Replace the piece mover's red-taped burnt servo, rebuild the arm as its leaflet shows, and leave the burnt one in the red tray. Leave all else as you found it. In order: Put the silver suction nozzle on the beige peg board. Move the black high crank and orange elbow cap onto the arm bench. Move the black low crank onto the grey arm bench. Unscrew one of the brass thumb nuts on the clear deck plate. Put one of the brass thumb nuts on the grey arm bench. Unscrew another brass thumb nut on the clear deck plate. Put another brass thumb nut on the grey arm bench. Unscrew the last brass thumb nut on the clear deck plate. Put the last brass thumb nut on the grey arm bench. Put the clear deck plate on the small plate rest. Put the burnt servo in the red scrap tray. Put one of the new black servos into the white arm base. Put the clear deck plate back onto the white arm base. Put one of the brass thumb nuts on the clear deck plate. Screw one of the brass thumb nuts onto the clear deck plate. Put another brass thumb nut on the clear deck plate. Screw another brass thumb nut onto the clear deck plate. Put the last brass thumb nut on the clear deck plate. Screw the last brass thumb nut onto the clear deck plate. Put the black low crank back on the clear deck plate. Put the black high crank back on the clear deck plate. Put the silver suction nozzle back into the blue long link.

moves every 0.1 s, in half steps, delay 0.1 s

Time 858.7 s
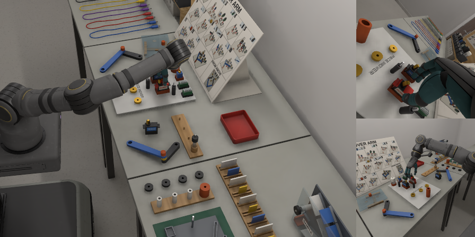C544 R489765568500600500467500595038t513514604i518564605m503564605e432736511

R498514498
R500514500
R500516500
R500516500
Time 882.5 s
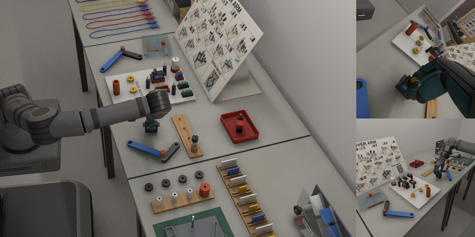C544 R481770521500600500488500599014t513524604i517551605m503550605e412734480

R504436518
R508446536500498500500e522486528
R512458562500494500500
R516470580500490500500
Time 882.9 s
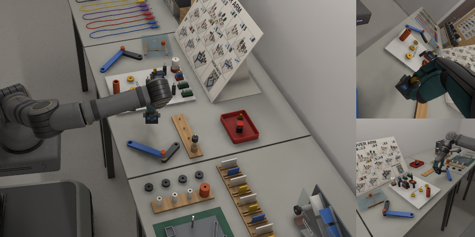C544 R482761523500600500488500599014t513524604i517551605m503550605e413731483

R518474588500490500500
R520478590500490500500
R520480592500490500500
R518486594500488500500
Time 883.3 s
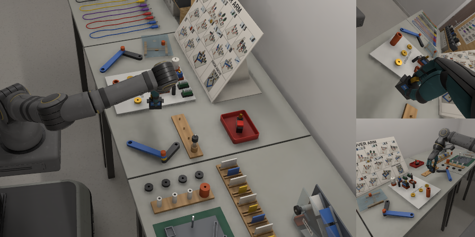C544 R485756537500600500483500598014t513524604i517551605m503550605e421730493

R516492594500488500500t500523492
R512496594500486500500
R510498592500486500500
R512500594500486500500
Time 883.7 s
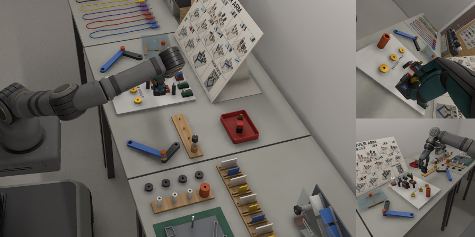C544 R487755550500600500477500597014t513524604i517551605m503551605e425730500

R512502592500488498500
R510508574500490498500
R506518550
R502524530
